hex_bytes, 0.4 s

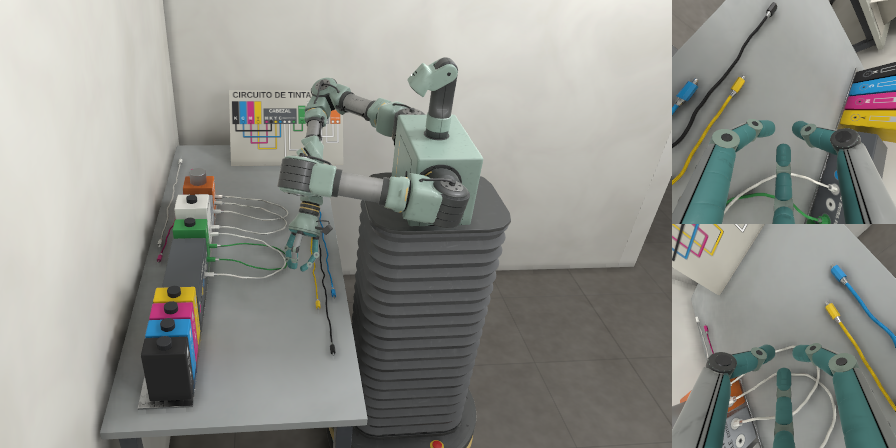R -113 1066 1815, -31 77 57, 36 64 -68, 24, tips 0 -20 147, 17 10 146, -17 10 147. L -66 1065 1356, -19 77 -61, -22 -64 -73, 24, tips 0 20 147, 18 -10 147, -17 -10 146. Base. Camera 1181, 3 56 83, 100 -4 0

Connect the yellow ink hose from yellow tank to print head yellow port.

A3D92587B7E8A34AA6D41800800800800800800800800800A4D70389E7FFA3754FD4F800800800800800800800800800800800800
